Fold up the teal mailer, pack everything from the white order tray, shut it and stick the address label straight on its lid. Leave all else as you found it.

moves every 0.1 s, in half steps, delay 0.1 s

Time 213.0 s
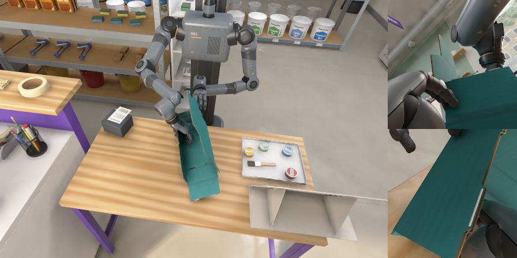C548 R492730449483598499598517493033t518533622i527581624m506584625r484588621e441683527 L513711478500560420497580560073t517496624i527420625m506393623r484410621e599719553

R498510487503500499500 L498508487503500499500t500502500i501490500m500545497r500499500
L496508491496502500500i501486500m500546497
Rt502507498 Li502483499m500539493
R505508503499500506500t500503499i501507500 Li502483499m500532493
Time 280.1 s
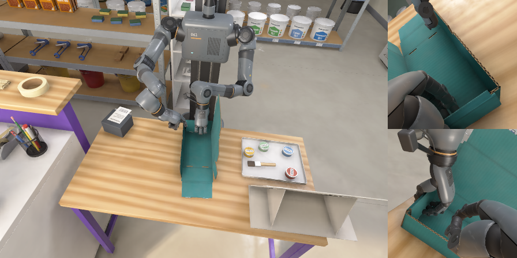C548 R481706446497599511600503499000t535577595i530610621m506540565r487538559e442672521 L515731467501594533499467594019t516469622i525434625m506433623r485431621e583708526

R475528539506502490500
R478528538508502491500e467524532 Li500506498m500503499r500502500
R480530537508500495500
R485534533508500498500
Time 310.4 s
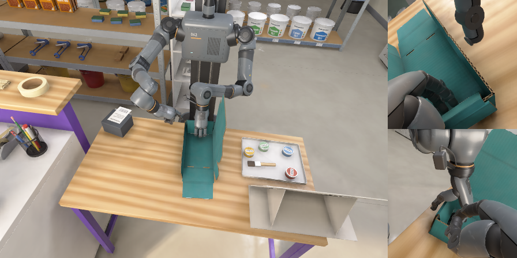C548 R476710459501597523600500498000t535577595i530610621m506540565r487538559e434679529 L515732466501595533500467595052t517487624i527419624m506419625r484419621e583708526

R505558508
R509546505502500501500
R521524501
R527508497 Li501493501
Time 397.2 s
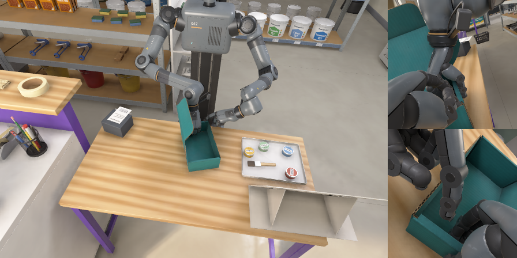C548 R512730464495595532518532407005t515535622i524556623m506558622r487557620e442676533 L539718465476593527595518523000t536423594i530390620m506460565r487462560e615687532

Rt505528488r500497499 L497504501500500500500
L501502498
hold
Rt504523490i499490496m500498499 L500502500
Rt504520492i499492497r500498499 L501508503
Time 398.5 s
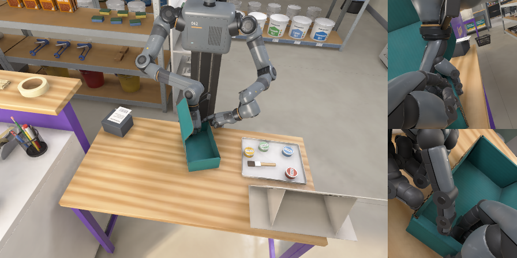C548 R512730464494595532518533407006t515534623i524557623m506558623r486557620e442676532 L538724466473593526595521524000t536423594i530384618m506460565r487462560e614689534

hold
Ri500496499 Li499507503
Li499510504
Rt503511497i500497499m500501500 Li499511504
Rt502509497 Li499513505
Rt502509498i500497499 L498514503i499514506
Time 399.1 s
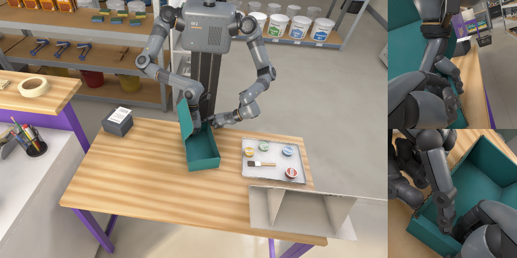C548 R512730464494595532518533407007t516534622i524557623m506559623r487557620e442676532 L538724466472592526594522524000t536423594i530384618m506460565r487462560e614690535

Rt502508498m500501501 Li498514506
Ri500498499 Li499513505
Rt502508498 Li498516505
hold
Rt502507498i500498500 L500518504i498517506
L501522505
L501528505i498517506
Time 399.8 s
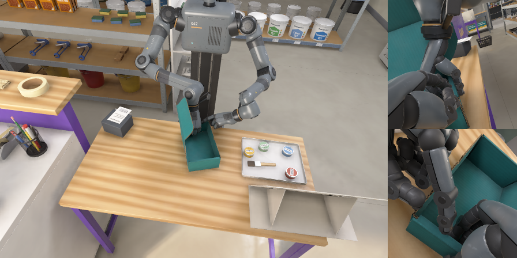C548 R512730464494594532518533407008t516534623i524557623m506560624r487557620e442676532 L537724466471592526594523524000t536423594i530386619m506460565r487462560e614690535

L501530505
Ri500496499m500499500 L501530505i498519506
L500528504
L500528504i498521507
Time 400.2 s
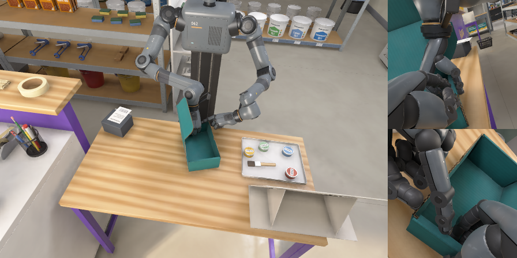C548 R512730464494594532518533407008t516534623i525558624m506560624r486558621e442676532 L538725466470592526594524524000t536423594i530384618m506460565r487462560e613690535

Li498522507
Li498523507
L500516504i497525507
L501496503i497526507
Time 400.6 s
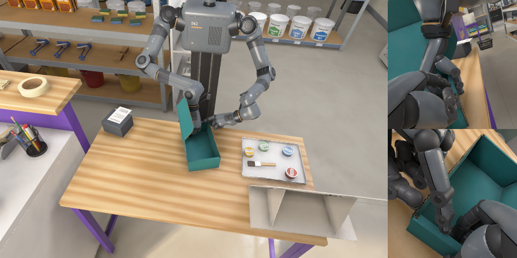C548 R512730464494594532518533407008t516534623i524558624m506560624r486558620e442676532 L538725466469591526594525524000t536423594i530384618m506460565r487462560e613690535

L502478501i497527507
Rt500508498 L504464500i498525505
L518454492i498519502
R502504501 L546446476i500502500
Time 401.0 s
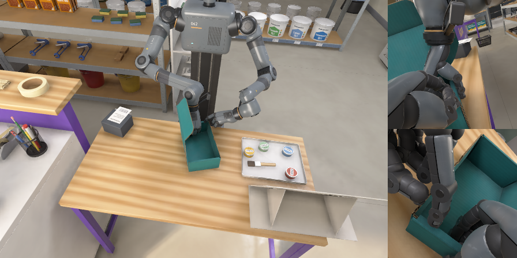C548 R512730464494594533518533407008t516534623i524557623m506559624r487557620e442676532 L538720466473592527595521524000t536423594i528407625m506460565r487462560e614689534

L548458475i502483497
L526482487i502478496
R499504502 L505496496i502483496
hold
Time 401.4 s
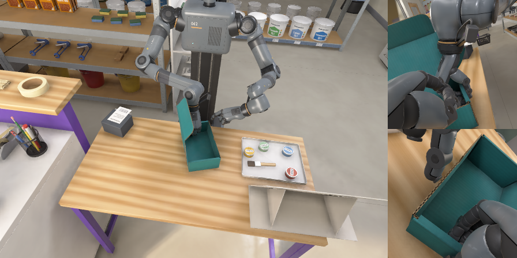C548 R512730464494594533518533407008t515534623i524557623m506559624r487557620e442676532 L546712462475593527595519524000t536423595i529398623m506460565r487462560e618685531

hold
Li500499500
Rt502515495i499492497m500497499r500498499 L509496496503496502500
R500500500t504526490i499486494m500494497r500497499 L523486488510488506500
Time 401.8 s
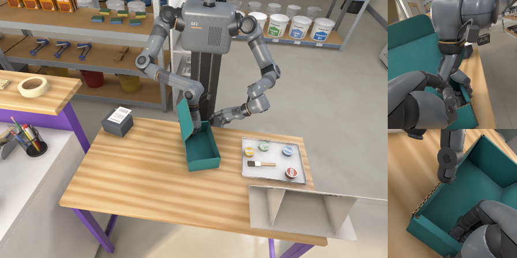C548 R512730464494594533518533407007t515534623i524557623m506559624r487557620e442676532 L546712462475593527595519524000t536423595i529390621m506460565r487462560e617685531

R493498500500494500500t504529488i499484493m500494497r500496498 L535478484517484507500
R481500500500482500500i499483493m500494497 L539478481518484508500
R470500499502472501500 L537478480520482509500
R470500496503470499500i499482492 L535478481518482508500
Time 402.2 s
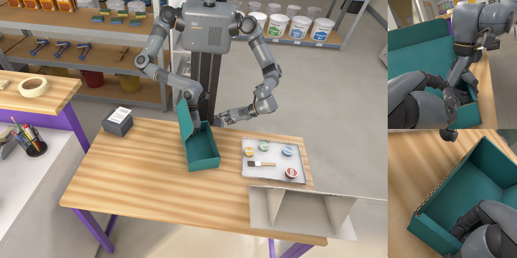C548 R510730464492595532523533408005t516536623i524557623m506558623r487557620e440676533 L552708459467588534591521536000t536423595i530390621m506460565r487462560e619684531

R471500494501470498500 L537478480517482510500
R473500495500470500500 L539480481517482510500
R474500494502470501500 L539480481518484508500
R473500491502470501500 L539478481518484508500
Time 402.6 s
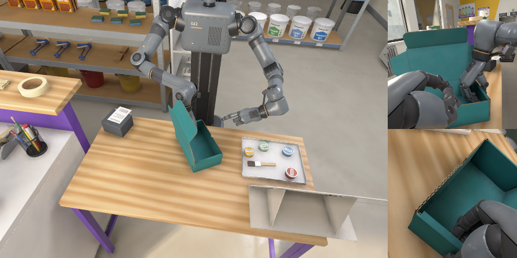C548 R503730463486595529544532416005t516536623i524558624m506558623r487556620e435673534 L560702455455580540583521551000t536423595i530390621m506460565r487462560e621682531

R474502489502470501500 L534482478518482508500
R473502486502470501500 L525494473517482507500
R475500487502470501500 L518500469517484507500
R476500486502470501500 L517500468517484507500
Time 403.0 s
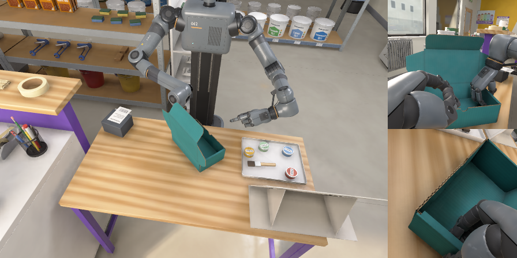C548 R497730461479595525562532428005t516536623i524558624m506558623r487556619e433670534 L567698450445571544575519564000t536423595i530390621m506460565r487462560e622680530

R479500485502470501500 L518500466517484507500
R479500485502470501500 L518500466515482509500
R480500483502470501500 L518500466515482509500
R483500481501470503500t503528487i498481491m500496498r500499500 L519500467517484507500
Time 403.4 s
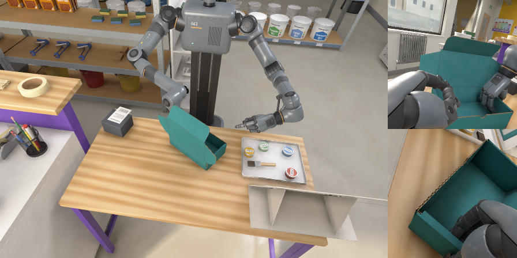C548 R492730458474595520576532444005t516536623i524558624m506558623r487556619e433667532 L570698442435561545565514575000t536423595i530390621m506460565r487462560e620679526

R486500480501470503500 L519500467517484507500
R487500478502470501500e515482479 L520500470517484507500
R487500478502470501500 L520500470517482507500
R490500478501470503500 L518500469517482507500
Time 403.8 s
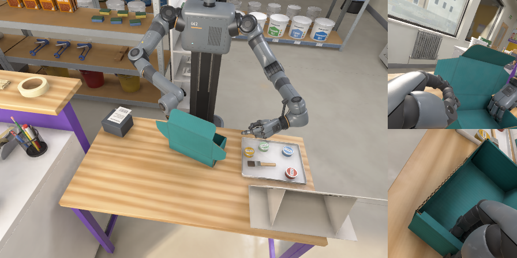C548 R488730453471595513587532463005t515536623i524558624m506558623r487556620e435664528 L574697435426551544554507584000t536423595i530390621m506460565r487462560e618677522

R493500477501468503500 L518502469517484507500
R493500477501468503500 L518500469515484509500
R493500477501470503500 L518500469515482509500
R495502476502470501500 L517500471517482507500
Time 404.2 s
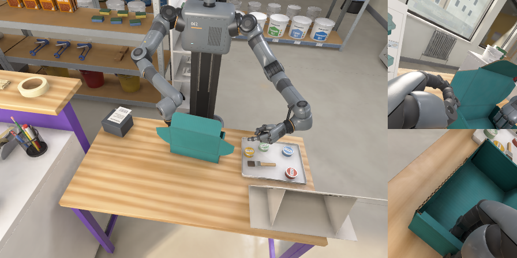C548 R485730448468595506593533484005t515536623i524558624m506558623r487556620e441662524 L578697428418541539543499590000t536423595i530390621m506460565r487462560e616674518

R497500482502476501500 L513500478513488505500
L505500487
Ri498480491m500496499r500498499
hold
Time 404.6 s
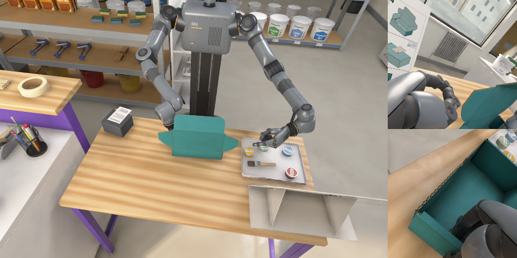C548 R484730444468595502595532499005t515536623i524558624m506558623r487556620e446661520 L580697423413534535535493593000t536423595i530390621m506460565r487462560e615671515

hold
hold
L502500501
R497502501 L502498501
hold
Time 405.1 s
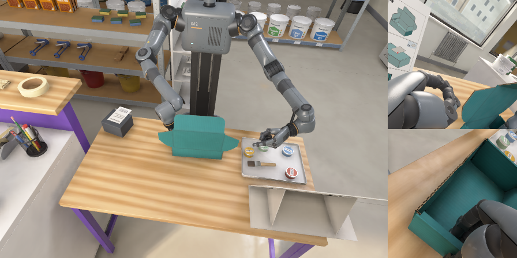C548 R484730444468595502595532499005t515536623i524558624m506558623r487556620e446661520 L580697423413534535535493593000t536423595i530390621m506460565r487462560e615671516

hold
hold
hold
Rt502515495i499489496m500498500r500499500 L481506496500496500500
Rt500501500i500499500m500499500r500500501 L465512493500494500500
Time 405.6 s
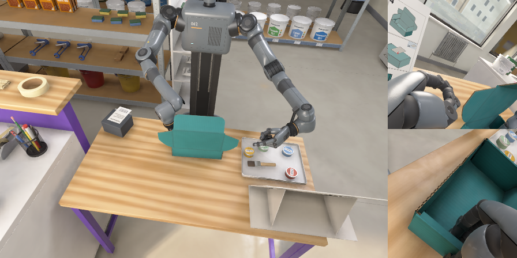C548 R484730444468595502595532499005t515536623i524558624m506558623r487556620e446661520 L580697423413534535535493593000t536423595i530390621m506460565r487462560e615671516

R501502503498500499500t500499500i500501500m500501500r500501500 L459514494500494500500
R502502504499500495500t500499500i500502500m500502500r500502500 L461514495500494500500
R508504507499502490500t500499499i500502500m500503500r500503499 L458516496500494500500
R512504507500502484500t500499499i500503500m500503500r500503500 L460516497
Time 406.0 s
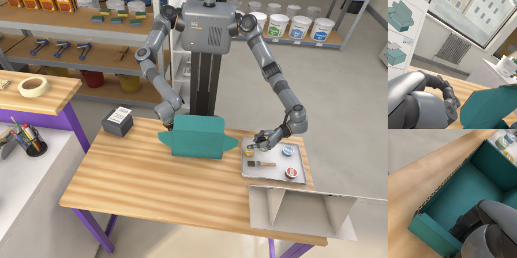C548 R484730444470595501595530498009t515533623i525559624m506559624r487557620e445661521 L572699422411534531531493595000t536423595i530390621m506460565r487462560e613676518

R511504509500504481500t501491500i501510500m500509500r499510501 L466510499500498500500
R513506510499504478500t501483501i501515501m500514501r499511501 L471506502e499508509
R516506512498504476500t501481501i502518501m500518501r499514501 L475506506e501508510
R516506512498504476500t501481501i502518501m500519501r499516501 L476506509e498510511
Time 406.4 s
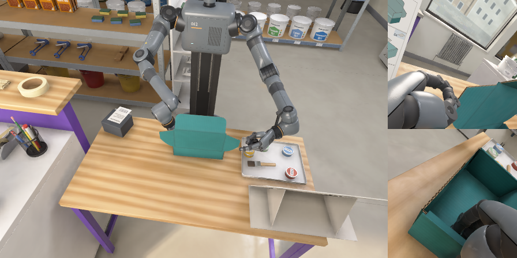C548 R487732446483599501598517496026t516525623i525569624m506568624r486566621e442664524 L564702421411534530529493595000t536423595i530390621m506460565r487462560e611679519

R509508508500502484500t501483500i502518500m500518500r498521501 L474506508
R503510502t500482500i502518500m500519500r498518501 L475506504
R500512500t500485500i501513500m500514500r498518499 L485504503
R498510499i501508500m500511500
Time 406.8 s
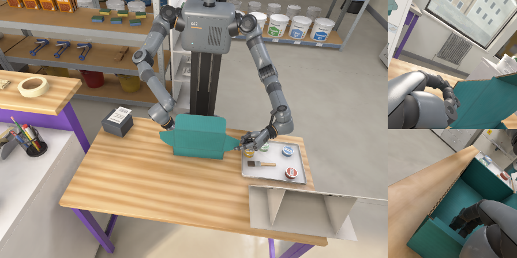C548 R490733448495600501600505494072t517503624i528592625m506590625r484589622e441667527 L559703423411534530529493595000t536423594i530390621m506460565r487462560e610681521

R499512502m500510500
Rm500511500
R502510501501500503500m500510500r500501500
hold
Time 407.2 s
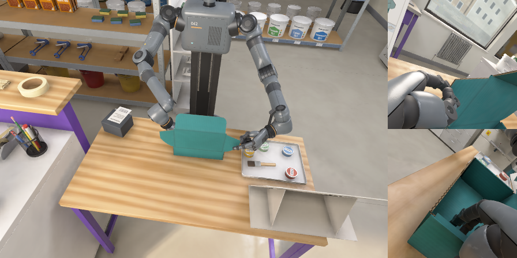C548 R490734448496600500600504494089t517493624i528600625m506598624r483599621e441667527 L558703423411534530529493595000t536423594i530390621m506460565r487462560e610681521

L501502498
Rm500505501
hold
Rm500502501
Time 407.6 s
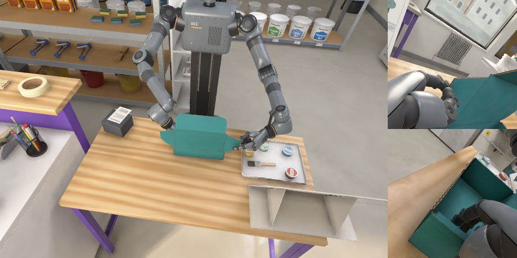C548 R490734448496600500600504494092t517493624i528600625m506604624r483600621e441668527 L558703423411534530529493595000t536423594i530390621m506460565r487462560e610681521

Rm500500501 L499502497
Rm500499501
Rm500498501
Rm500497501 L501502498
Rm500497501
R497510501m500496501 L505500503
Rm500496501 L515496514500502500500
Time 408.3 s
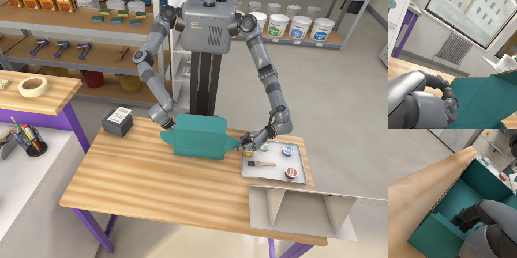C548 R490734447497600500600503494092t517493624i528600625m506604624r483600621e441668527 L558704423411534530529493595000t536423594i530390621m506460565r487462560e610681521

Rm500495501 L521496519500504500500
L518496520500504500500
Rm500494501 L513500526
Rm500494501 L505500535
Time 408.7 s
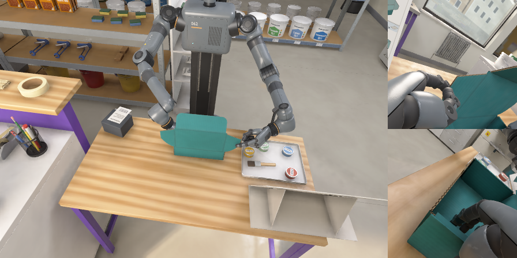C548 R491734447497600500600503494091t517493624i528600625m506603624r483600621e441668527 L563703428411534531531493595000t536423594i530390621m506460565r487462560e613682524

Rm500493501 L497502545499496502500i500501500
L489504547497492501500
Rm500493501 L482506545497492501500
Rm500494501 L475506539497494501500i500503501
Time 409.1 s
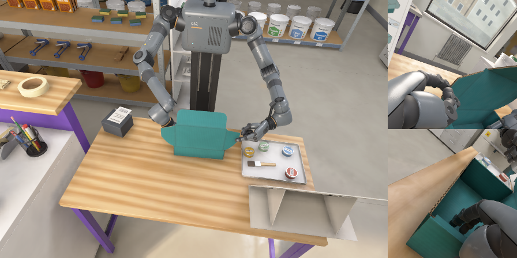C548 R491734448497600500600503494090t517493624i528600625m506600624r483600621e441668527 L562703437410535527527494596000t536423594i530388620m506460565r487462560e618687535

Rm500495501 L469504528497494501500
L467502520497492501500i500504502
Rt500501500 L464500514497492501500i500505502
L460500509497494501500
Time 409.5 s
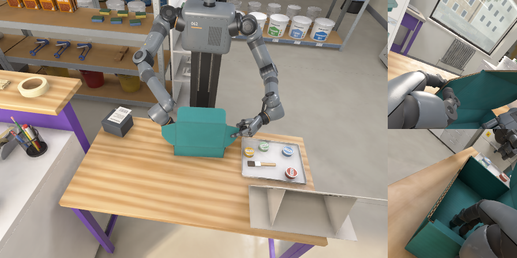C548 R490734448497600500600503495090t517493624i528600625m506599624r483600621e441668527 L556704442408535520520497598000t536423594i530387619m506460565r487462560e620692544

L461500503497494501500i499506502
Rm500498502 L465500496497492501500i499506502
L469502493497494501500e495504501
L470502496497496501500
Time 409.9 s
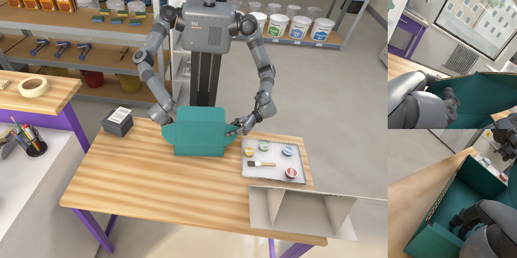C548 R490734448497600500600503494088t517493624i528600625m506597625r483600621e441668527 L549703442407535513514499599000t536423594i530390620m506460565r487462560e618694547

Rm500501501 L475502499
Rm500503500 L481502500
Li499505502
Rm500504501
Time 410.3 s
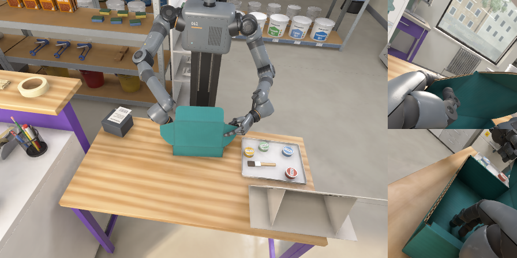C548 R490733447497600499600503494088t517493623i528600625m506596625r483600621e440668527 L547703442407534510511500599000t536423594i530389620m506460564r487462560e617695548

Rm500505501 Li499506503
Rt500502501m500506501 L489508498498498496500
L493512496492488493500
Rm500507500 L497512494487482490500m500499501
Rm500507500 L500510493486480489500
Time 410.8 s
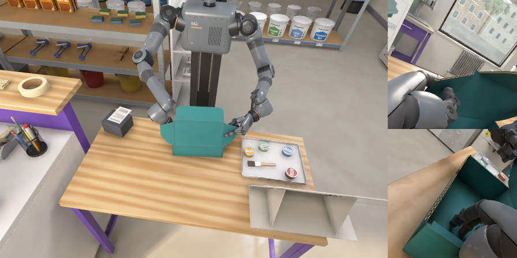C548 R490733447497600499600503494089t517493624i528600625m506597625r483600621e440668527 L546704441407536504506503600000t536423594i529391621m506460564r487462560e617695550

Rm500507500 L502510489485478491500
R504512500t500502500 L506510490483476490500m500499503
Rm500507500 L508510491486476489500i500503501
R503510502 L506510490487474490500m500498503
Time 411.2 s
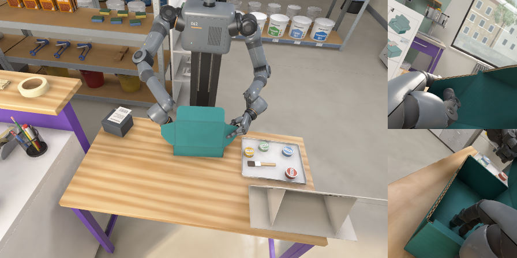C548 R490734447497600500600503494088t517494624i528600625m506599625r483600621e441668527 L547706439411542485490513599000t536424596i529392622m506460563r487462560e613699556

Rt500498500m500505500 L502508492493474489500t499497497i500502500m500498503
L498506496503474488500t499496496m500498503
Rm500502500 L495504497508474486500e424520518
L493504496511474486500t499495495e438512510
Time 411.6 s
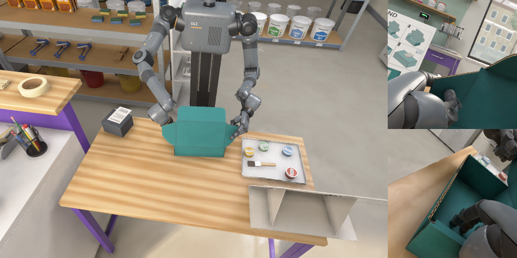C548 R490734447496600500600504494091t517494624i528600625m506603625r483600621e441668527 L548707438419548468473518595000t536426597i529391621m506460565r487462560e598706563

Rm500501500 L493502496510474487500t499494494i500503501e442508508
R499510502t500503500m500500501 L490502497510474487500i500504502e444506504
Rt500507502i500497501m500498501r500496500 L489502496510474487500t499493493i500503502e448504502
Rt500511502i500494501m500496501r500500501 L488502497511472490500t499493492m500499501e452500499
